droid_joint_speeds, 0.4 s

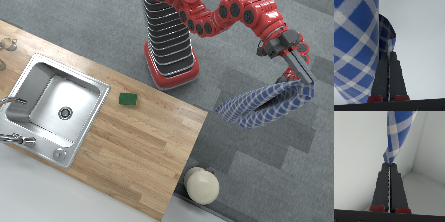R joints -53 25 22 22 -4 -24 10, 763 71 617, 99 10 10, -10 99 0, 2. L joints 40 19 -12 10 75 -25 -78, 796 145 272, 60 -80 1, 80 60 0, 2. Torso joints 762. Camera 803 -337 1138, -17 6 -98, 35 94 0

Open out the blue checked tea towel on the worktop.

[0.19, 0.06, 0.03, -0.13, 0.11, 0.16, -0.15, 1.00, -0.03, -0.09, -0.05, 0.21, -0.24, -0.03, 0.54, 1.00, 0.000]
